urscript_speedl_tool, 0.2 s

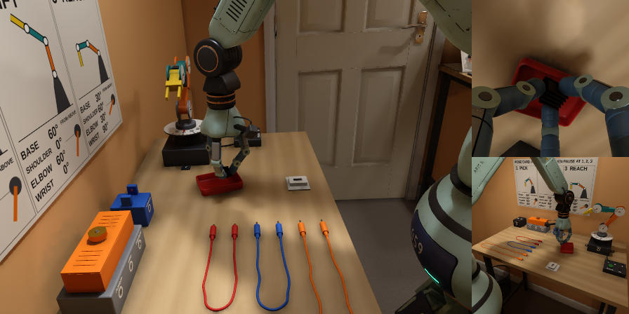R -45 375 721, -1 100 0, -98 -1 -20, 17, tips 0 -15 146, 15 9 147, -16 9 146. Base. Camera 433, -3 43 90, 100 6 0

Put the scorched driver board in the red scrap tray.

speedl(in_tool([-0.070, 0.027, 0.021, 0.00, 0.03, -0.31]), a=5)
rq_move(251)
set_thumb([0.000, 0.000, 0.000])
set_index([-0.001, -0.002, -0.007])
set_middle([0.000, 0.000, 0.000])
set_base([0.000, 0.000, 0.00])
